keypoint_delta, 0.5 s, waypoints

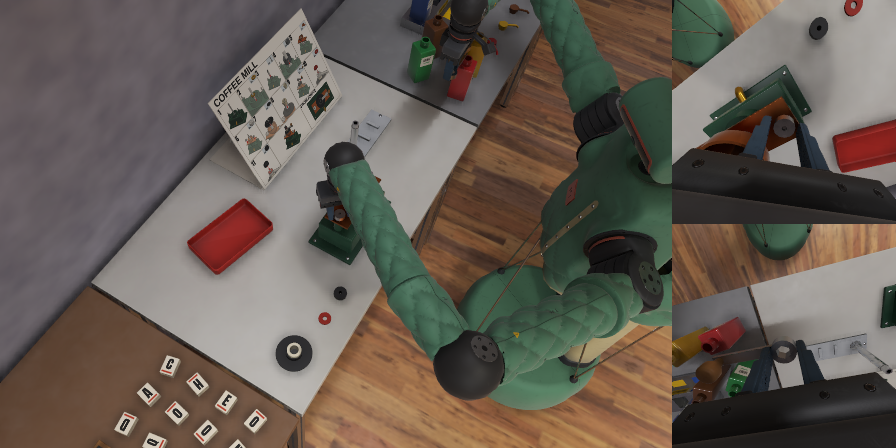R 358 1143 1160, 0 100 0, -51 0 -86, 34. L 63 1236 762, 0 100 0, -97 0 -25, 36. Camera 1384, 4 86 51, 100 -4 0

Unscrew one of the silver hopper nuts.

R500499500483500471517501529 L502505501496499518499500479
